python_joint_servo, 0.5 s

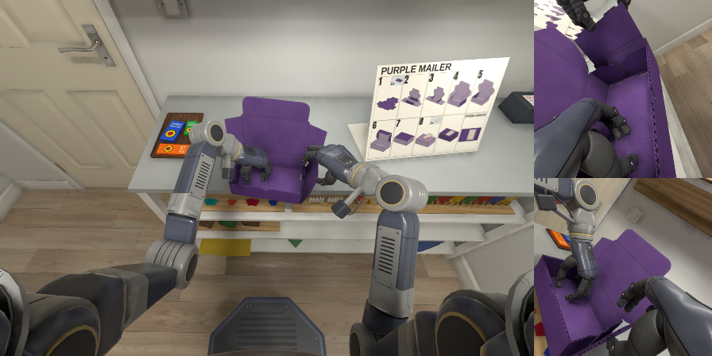R joints 7 2 1 120 38 -71 -36, 466 -126 929, 38 24 -89, 75 48 45, 45, tips 15 17 124, 24 77 125, 6 78 125, -10 40 66, -21 39 59. L joints -4 33 -7 73 36 -87 -59, 520 35 817, 0 1 -100, -27 96 1, 28, tips 16 -24 124, 23 -67 124, 6 -68 125, -10 -40 62, -21 -39 56. Torso joints 565. Base. Head 0 55. Camera 101 0 1416, 57 0 -82, 0 -100 0
right.servo_j([0.128, 0.041, 0.016, 2.099, 0.671, -1.237, -0.627])
right.gripper.move(0.045)
right.move_thumb(0.015, 0.017, 0.124)
right.move_index(0.024, 0.077, 0.125)
right.move_middle(0.006, 0.078, 0.125)
right.move_ring(-0.010, 0.040, 0.066)
right.move_little(-0.021, 0.039, 0.059)
left.servo_j([-0.073, 0.574, -0.120, 1.278, 0.627, -1.527, -1.035])
left.gripper.move(0.028)
left.move_thumb(0.016, -0.024, 0.124)
left.move_index(0.023, -0.067, 0.124)
left.move_middle(0.006, -0.068, 0.125)
left.move_ring(-0.010, -0.040, 0.062)
left.move_little(-0.021, -0.039, 0.056)
torso.move(0.565)
base.move(0.000, 0.000, 0.000)
head.move(0.001, 0.962)

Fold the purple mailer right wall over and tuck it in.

right.servo_j([0.317, 0.157, 0.193, 2.004, 0.930, -1.552, -0.886])
right.gripper.move(0.046)
right.move_thumb(0.015, 0.016, 0.125)
right.move_index(0.025, 0.078, 0.125)
right.move_middle(0.006, 0.077, 0.125)
left.servo_j([-0.072, 0.558, -0.118, 1.256, 0.633, -1.502, -1.057])
left.gripper.move(0.027)
left.move_thumb(0.015, -0.027, 0.124)
left.move_index(0.023, -0.069, 0.125)
left.move_ring(-0.011, -0.041, 0.061)
left.move_little(-0.021, -0.040, 0.056)
torso.move(0.564)
